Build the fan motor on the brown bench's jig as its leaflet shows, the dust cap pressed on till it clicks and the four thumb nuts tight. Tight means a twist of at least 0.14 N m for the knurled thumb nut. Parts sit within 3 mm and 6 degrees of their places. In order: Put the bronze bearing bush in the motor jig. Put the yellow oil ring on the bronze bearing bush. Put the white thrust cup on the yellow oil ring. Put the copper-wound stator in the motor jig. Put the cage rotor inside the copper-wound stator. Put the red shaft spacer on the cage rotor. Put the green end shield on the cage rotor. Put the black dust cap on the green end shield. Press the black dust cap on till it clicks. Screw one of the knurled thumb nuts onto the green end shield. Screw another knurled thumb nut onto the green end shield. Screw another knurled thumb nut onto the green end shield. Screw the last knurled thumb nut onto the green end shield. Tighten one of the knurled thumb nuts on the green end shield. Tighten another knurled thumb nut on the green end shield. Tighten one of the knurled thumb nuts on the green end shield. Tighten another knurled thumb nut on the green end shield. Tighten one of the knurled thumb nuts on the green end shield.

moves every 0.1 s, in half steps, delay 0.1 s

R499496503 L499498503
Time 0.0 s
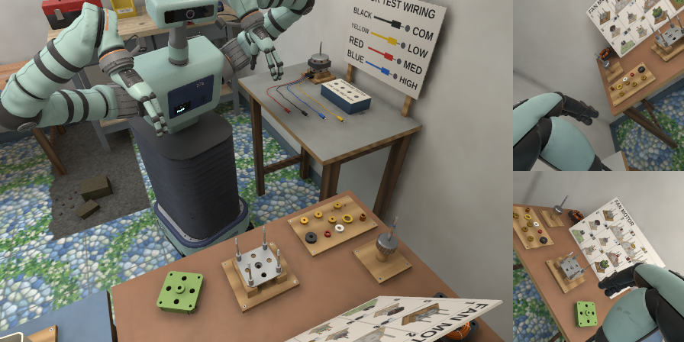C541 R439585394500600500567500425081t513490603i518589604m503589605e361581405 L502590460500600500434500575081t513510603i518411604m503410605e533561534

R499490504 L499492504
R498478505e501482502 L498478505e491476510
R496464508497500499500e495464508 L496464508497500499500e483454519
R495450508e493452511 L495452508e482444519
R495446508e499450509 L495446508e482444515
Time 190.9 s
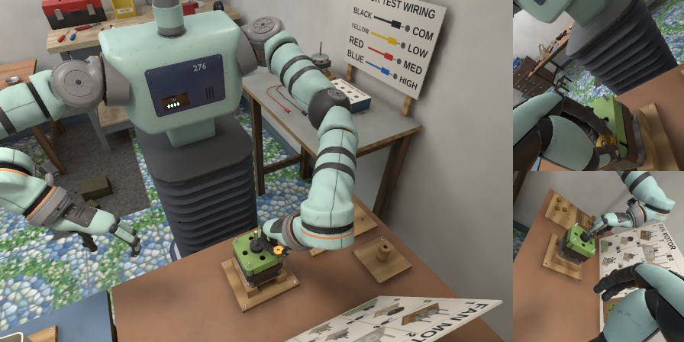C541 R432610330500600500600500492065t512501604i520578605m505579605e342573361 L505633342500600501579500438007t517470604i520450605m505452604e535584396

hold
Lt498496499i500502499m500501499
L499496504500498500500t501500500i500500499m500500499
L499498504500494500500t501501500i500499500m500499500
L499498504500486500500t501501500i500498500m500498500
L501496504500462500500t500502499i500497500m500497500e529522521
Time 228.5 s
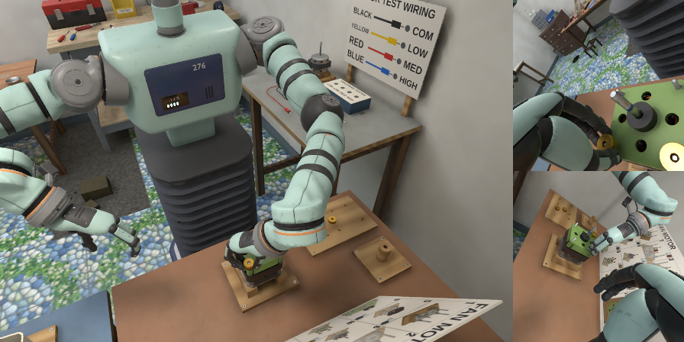C541 R432610330500600500600500492065t512501604i520578605m505579605e342573361 L489633335501600500598499480017t515476605i520446606m505447605e534588397

L501498504499400503500t499503500
L499496504498400501500
L499496504498400501500
L499496504499400503500m501500500
L499498504499400503500
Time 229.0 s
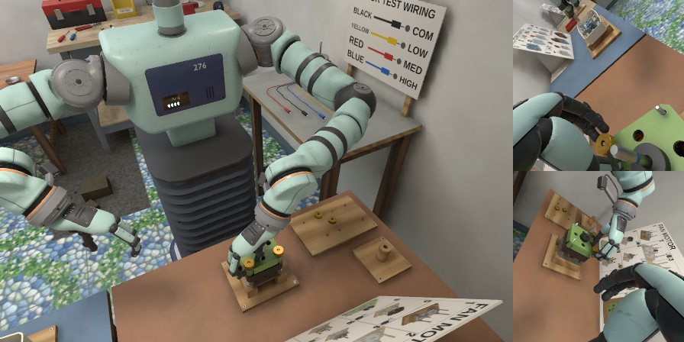C541 R432610331500600500600500492065t512501604i520578605m505579605e342573361 L490633335501600501573499568027t513481604i520441605m505441605e552586408

L501498502498402501500e486498486
L501498502498400501500
L501498502500400500500
L498498501499400498500
L499496503499400496500
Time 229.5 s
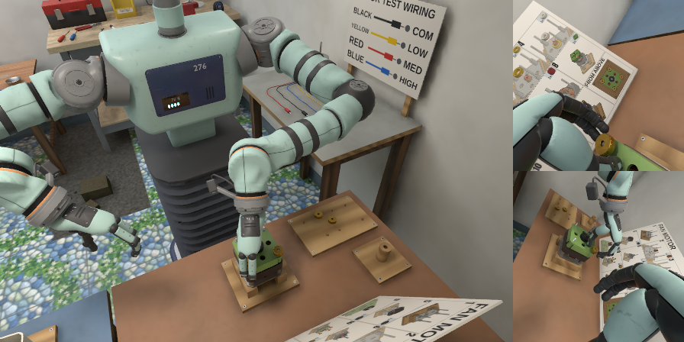C541 R432610331500600500600500492065t512501604i520578605m505579605e342573361 L490633335498600501487499599027t513481605i520441605m506441605e548584404

L501496502501400497500
L501498502501400497500e415456454
L501496504501422496500
L501496504499462496500
L501496504
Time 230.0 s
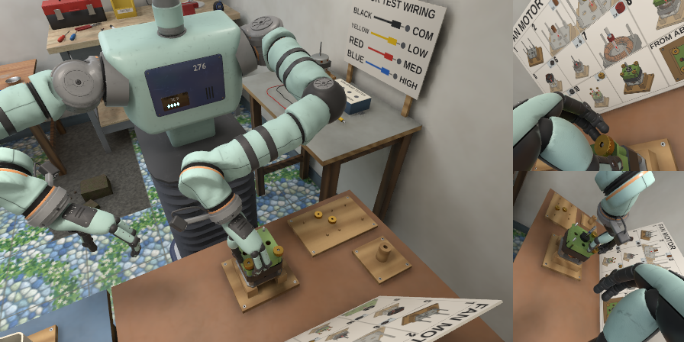C541 R432610330500600500600500492065t512501604i520578605m505579605e342573361 L490633335499600499415500552027t513480605i520441605m506441605e529576393

hold
hold
hold
Lt500497500i500501500m500502500
Lt500495500i500504500m500505500
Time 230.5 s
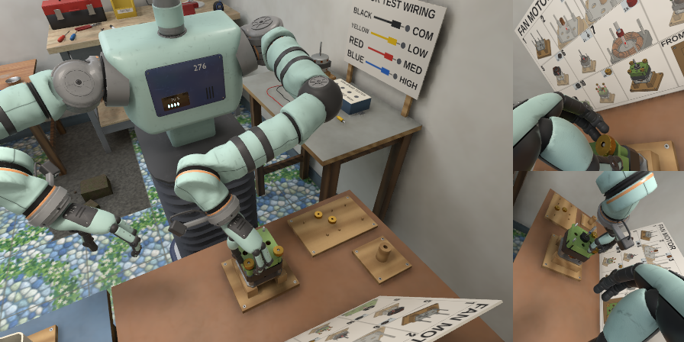C541 R432610331500600500600500492065t512501604i520578605m505579605e342573361 L490633335500600499413500549027t513480605i520441605m506441605e528575392

hold
Lt499495500i500504500m500505500
Lt499496500i500504500m500505500
Lt500501500m500505500
L501496502500508500500i500504500m500505500
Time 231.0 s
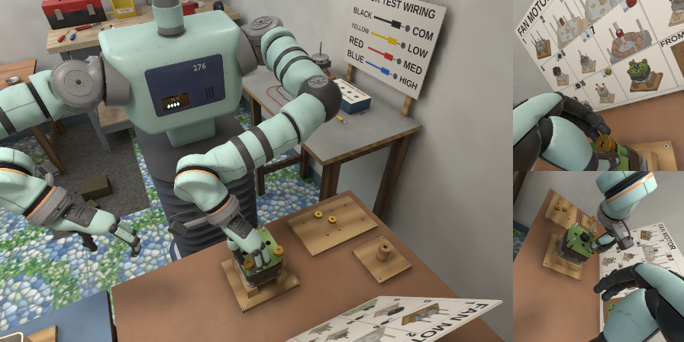C541 R432610330500600500600500492065t512501604i520578605m505579605e342573361 L490633335500600499413500549016t513475605i520445605m506447605e528575392

L501498502502544499500i500504500m500505500
L499498503503582501500i500504500m499500500
L499498504501598502500i500504500
L501498504498602501500
L501498504499604503500t500494499i499501500m500504499e566518546
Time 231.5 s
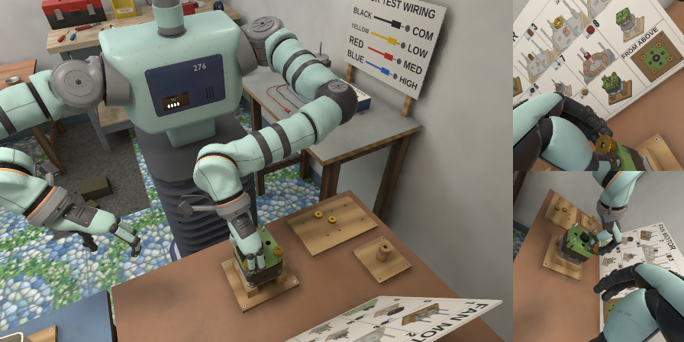C541 R432610331500600500600500492065t512501604i520578605m505579605e342573361 L490633335500600501449499586015t513477605i520450605m505450606e539581398

L499498504501604502500t500490498i499502499m500506498
L499498504501604502500t501488497i499504498m500508497
L501498504499604503500m500506498
L501498502499602503500t500492498i499504499m500507498
L503496501501602502500m500506498
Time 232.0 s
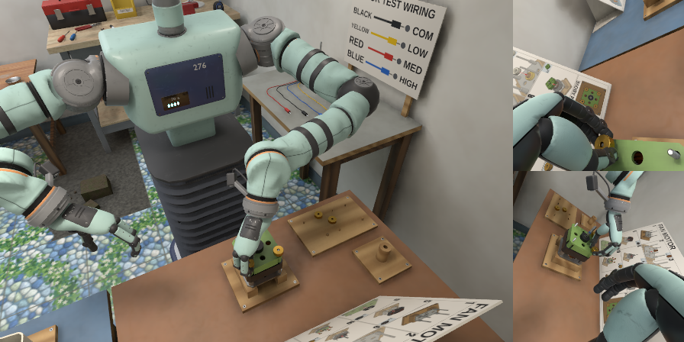C541 R432610330500600500600500492065t512501604i520578605m505579605e342573361 L490633335501600501544499590007t514471604i520452605m505452605e553584408

L501496502501602504500
L501498502501602504500t499492497i499505498m500506497
L501498502501604502500m500507497
L501496502501604502500
L499496503501604502500
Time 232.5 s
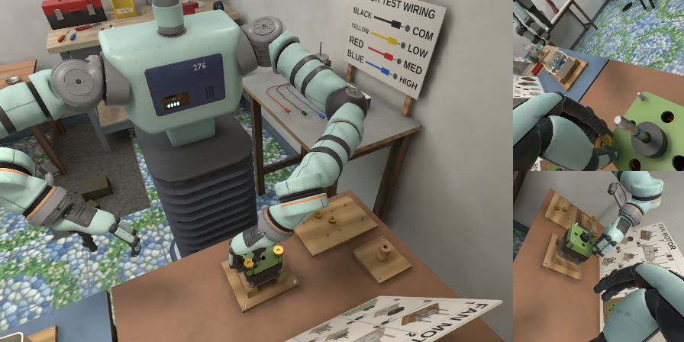C541 R432610330500600500600500492065t512501604i520578605m505579605e342573361 L490633336501600501599499513006t516470604i520452605m505453605e544588402

L499496503500596500500t498492498
L499496503500560500500i499505499
hold
hold
hold
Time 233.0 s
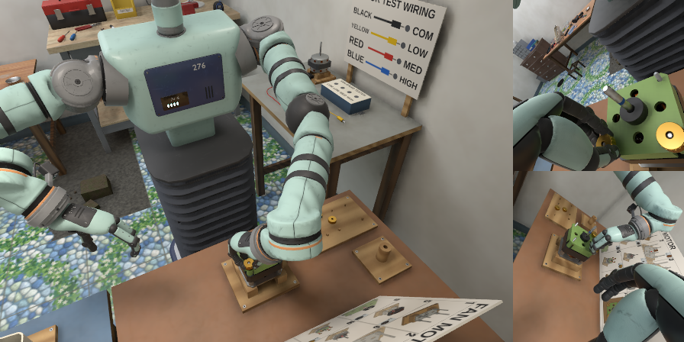C541 R432610330500600500600500492065t512501604i520578605m505579605e342573361 L490633336499600500587501450005t517471604i520452605m505454605e523584392

Lt497494498i499504499m500504499
L501496504499498498500t499498499i500501499m500501499
L501496504499490498500t500501500i500498500m500498500
L501498504500476500500t500502500i500497500m500497500
L501498504500446500500t499503500i500497500m500497500
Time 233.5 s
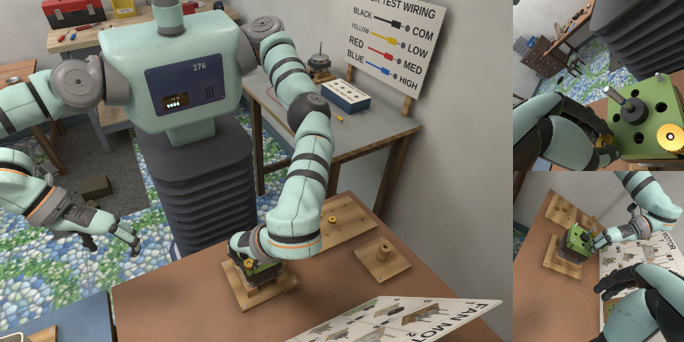C541 R432610330500600500600500492065t512501604i520578605m505579605e342573361 L489633335501600500588499453007t517472604i521451605m505453605e524584392

L501498504500416500500t499503500i499497500m500495500
L504498505500402500500t498507500i499494500m500492500
L502498506499400503500t497507500i499493500m500491500e582502549
L499498504499400503500t497504500i500495500
L499496503499400503500
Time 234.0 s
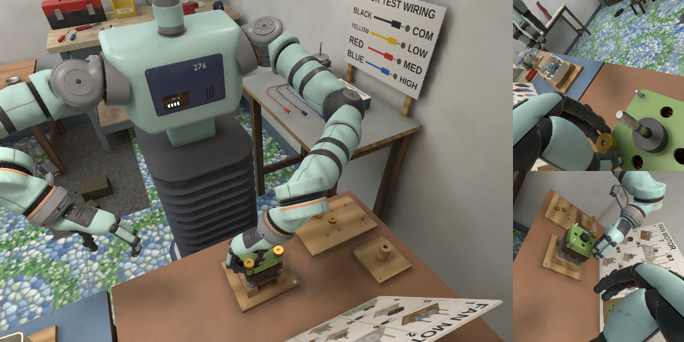C541 R432610331500600500600500492065t512501604i520578605m505579605e342573361 L490633335501600501596498526022t515479604i520444606m505444605e546588403

L499496503498400501500
L499496504498402501500e512476504
L499496504498402501500
L501496502498400501500
L501496502498398501500
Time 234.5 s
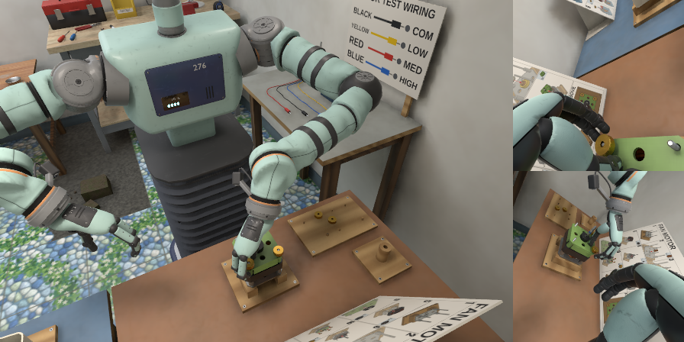C541 R432610331500600500600500492065t512501604i520578605m505579605e342573361 L490633335500600501535499594027t513480604i520441606m505441605e553580407

L501498502497400499500
L501496502499400498500
L501496502501400497500e424474453
L499498503501400496500
L499496503499408496500
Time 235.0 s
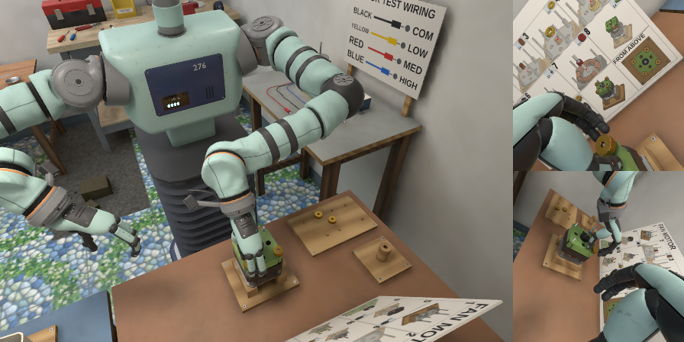C541 R432610330500600500600500492065t512501604i520578605m505579605e342573361 L490633335498600500451499587027t513480604i520441606m505441605e538577397

L501496502499442498500
L501496504501480497500
hold
hold
Lt500497500i500504500m500503500
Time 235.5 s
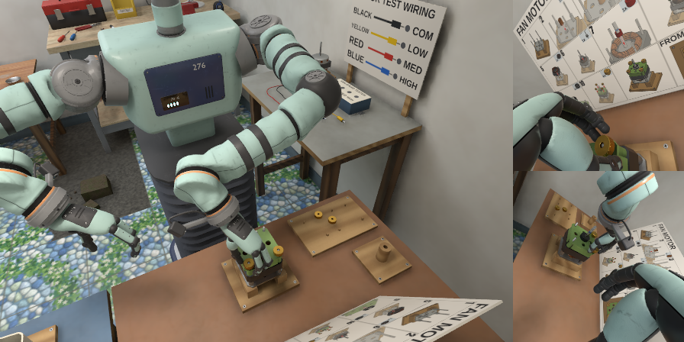C541 R432610330500600500600500492065t512501604i520578605m505579605e342573361 L490633335500600500413500549027t513480604i520441606m505441605e527572392

L501496502t500495500i500506500m500505500
Li500506500m500505500
Lt500496500i500506500m500505500
Lt500501500i500506500m500505500
Li500506500m500505500
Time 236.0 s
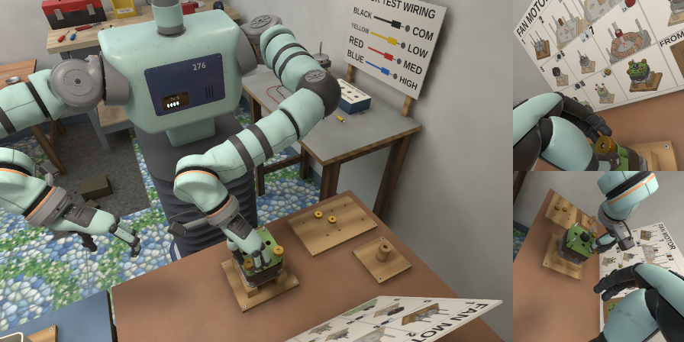C541 R432610330500600500600500492065t512501604i520578605m505579605e342573361 L490633335500600500413500549017t513476604i520447606m505446605e527572392

L501498504500506500500t500498499i499502499m500501499
L499498504500544500500t500492498i499503498m500501498
L499498503501582502500t501488498i499505498m500504498
L501496504499598503500
L503496503498604501500t500490498i499506498m500506498
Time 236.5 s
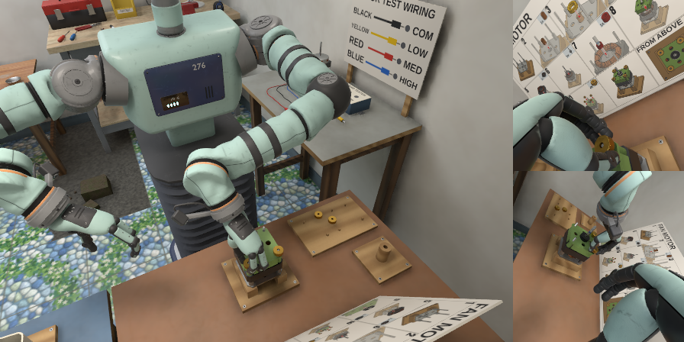C541 R432610330500600500600500492065t512501604i520578605m505579605e342573361 L490633335500600501433499574013t514474604i520451605m505448605e535576395

L501498504498604501500
L501498504501604502500t498490497
L501498504501604502500
L503496503499604503500t499492498i499504499m500504499
L504496501499602503500t499493498
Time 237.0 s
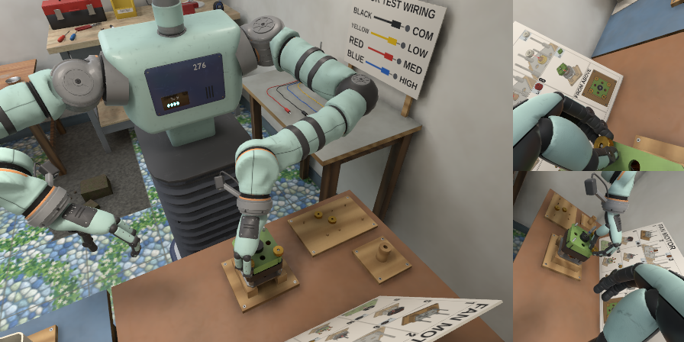C541 R432610330500600500600500492065t512501604i520578605m505579605e342573361 L489633335500600502525498597006t514471604i520454604m505450604e551582406

L504496499499602503500m500505499
L504496499499602503500m500505498
L504496499499604503500
L504496499501604502500
L502496499501604502500
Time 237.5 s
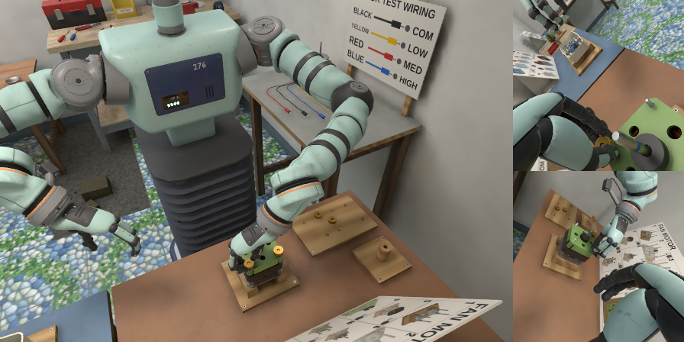C541 R432610331500600500600500492065t512501604i520578605m505579605e342573361 L489633336501600501595499533006t517470604i520453605m505451605e547586404

L502496499500604500500t495494497
L500496500500596500500
L498496501500558500500
L498496501499520498500
L499496503499504498500
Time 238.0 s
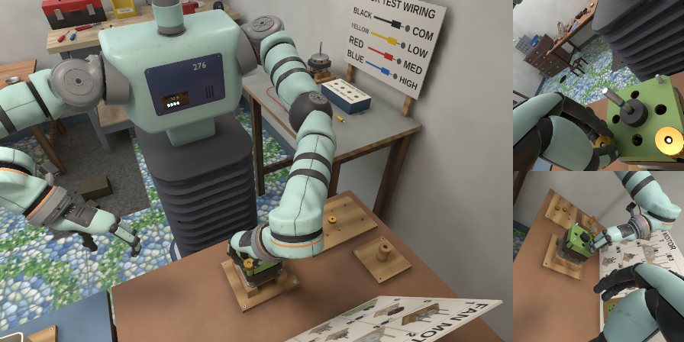C541 R432610331500600500600500492065t512501604i520578605m505579605e342573361 L490633336500600501587501451007t516471603i520453605m505451605e523584392

L499496503
hold
hold
Lt498495499i499504499m500503499
L499496503500496500500t499498500i500501500m500501500
